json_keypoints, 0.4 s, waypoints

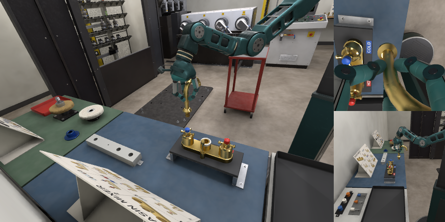R 212 578 244, 2 -11 -99, 3 -99 11, 14, tips 0 -14 152, 14 8 152, -14 8 152. Base. Camera -260 949 568, 73 -42 -54, -55 -83 -10
{"arm": {"points": [209.9, 591.0, 363.3, 211.7, 595.1, 242.2, 212.6, 561.3, 245.8], "thumb": [0.0, -13.8, 152.0], "index": [14.2, 8.2, 152.4], "middle": [-13.6, 7.9, 152.2]}, "base": [0.0, 0.0, 0.000]}

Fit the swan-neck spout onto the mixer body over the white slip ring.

{"arm": {"points": [73.9, 621.1, 366.2, 77.9, 618.5, 245.8, 82.3, 599.1, 248.1], "thumb": [0.0, 0.8, 144.5], "index": [-6.2, -3.5, 139.1], "middle": [7.4, -2.1, 138.4]}}
